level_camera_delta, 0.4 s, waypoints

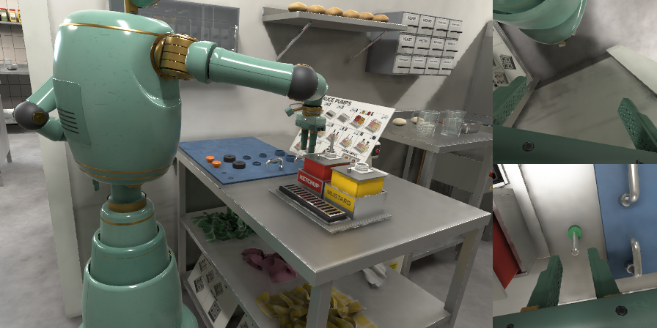R 236 312 1147, 0 100 0, -48 0 88, 32. L -532 561 1263, -1 100 2, -99 -1 17, 110. Base. Camera 1271, 2 32 95, 100 -5 0

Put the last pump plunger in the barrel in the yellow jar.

R500543501500500500500 L500500500 B500500500
